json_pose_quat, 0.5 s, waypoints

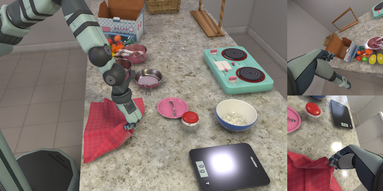R 164 -689 97, 9 35 -93, -10 -93 -36, 0, tips 12 35 105, 19 43 106, 4 43 105, -11 38 103. L 473 -75 445, 0 0 -100, -100 0 0, 81, tips 13 10 103, 18 -89 104, 3 -89 105, -11 -90 102. Camera -316 -1137 741, 61 49 -63, 61 -79 -3
{"right": {"position": [0.164, -0.689, 0.097], "rotation": [0.179, -0.981, 0.058, -0.038], "gripper": 0.000, "thumb": [0.012, 0.035, 0.105], "index": [0.019, 0.043, 0.106], "middle": [0.004, 0.043, 0.105], "ring": [-0.011, 0.038, 0.103]}, "left": {"position": [0.473, -0.075, 0.445], "rotation": [0.000, -0.707, 0.707, 0.001], "gripper": 0.081, "thumb": [0.013, 0.010, 0.103], "index": [0.018, -0.089, 0.104], "middle": [0.003, -0.089, 0.105], "ring": [-0.011, -0.090, 0.102]}}

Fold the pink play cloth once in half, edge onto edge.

{"right": {"position": [0.155, -0.757, 0.065], "rotation": [0.235, -0.947, 0.198, -0.089], "thumb": [0.014, 0.049, 0.100], "index": [0.017, 0.034, 0.102], "middle": [0.004, 0.040, 0.104]}, "left": {"position": [0.473, -0.076, 0.445], "rotation": [0.001, -0.707, 0.707, 0.000]}}
